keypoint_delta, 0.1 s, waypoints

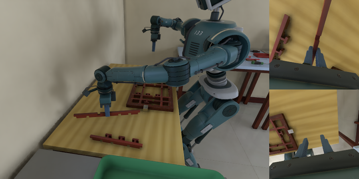R 150 346 1230, 0 100 1, 17 0 99, 39. L -132 487 610, 0 100 0, -11 0 99, 11. Base. Camera 548, 0 50 86, 100 0 0

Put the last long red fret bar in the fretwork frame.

R500500500 L519490530507500489497500511 B500500500
